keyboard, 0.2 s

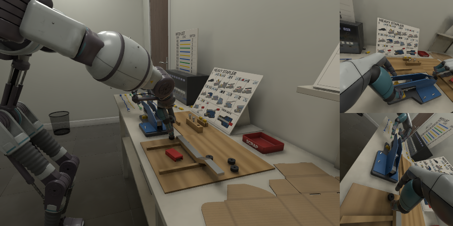R 5 333 835, 26 97 -1, 4 0 100, 20, tips 21 30 153, 23 86 155, 8 54 93. L -137 282 1132, 21 71 -67, -95 0 -30, 29, tips 21 -24 153, 22 -92 154, 8 -54 93. Camera 385, 0 30 96, 100 0 0

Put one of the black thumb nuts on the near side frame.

R> f4 w1 x1 L> x7 thumb 0 -7 0 index 0 4 0
